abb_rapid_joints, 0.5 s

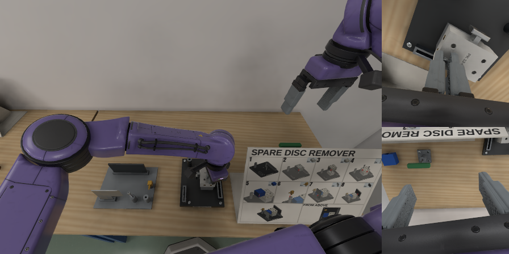R joints 170 81 47 115 9 -164 115, 353 -383 383, 0 0 -100, 10 99 0, 94. L joints 103 -10 72 91 -53 -83 34, 336 -149 98, 0 0 -100, 100 4 0, 9. Torso joints 796. Base. Camera 126 -19 658, 63 -16 -76, -24 -97 0
T_ROB_R: MoveAbsJ [169.8,81.2,46.8,114.6,9.4,-163.5,115.3], vmax, fine, tool0;
T_ROB_R: g_MoveTo 94.0;
T_ROB_L: MoveAbsJ [102.7,-9.9,72.1,91.4,-53.4,-83.2,33.5], vmax, fine, tool0;
T_ROB_L: g_MoveTo 9.1;
Set_torso [795.6];
Set_base [0.0,0.0,0.0];

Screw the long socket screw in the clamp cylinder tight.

T_ROB_R: MoveAbsJ [169.8,81.5,46.8,114.9,9.3,-163.5,115.5], vmax, fine, tool0;
T_ROB_L: MoveAbsJ [91.7,-7.4,79.8,91.2,-59.5,-95.5,-26.3], vmax, fine, tool0;
T_ROB_L: g_MoveTo 6.9;
Set_torso [797.2];
